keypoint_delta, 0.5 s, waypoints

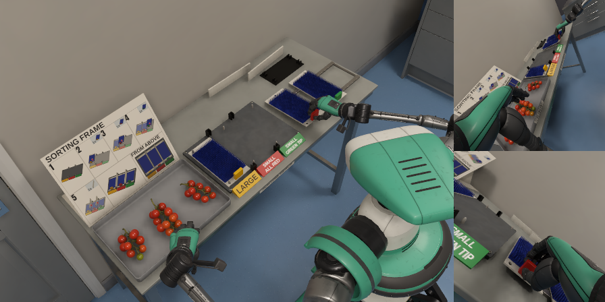R 289 1276 1207, -37 87 33, -68 -50 54, 9, tips 16 36 122, 21 60 125, 4 59 124, -12 59 121, -28 58 109. L -147 1123 552, 1 99 17, -2 17 -98, 96, tips 15 12 123, 21 -106 124, 4 -106 125, -13 -107 122, -28 -104 102. Base. Camera 2189, -4 78 63, 100 5 0

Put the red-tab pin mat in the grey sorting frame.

R501458499493495507505503498t503524489i499482493m501492497r500496499l500498500 L500500499 B500500500
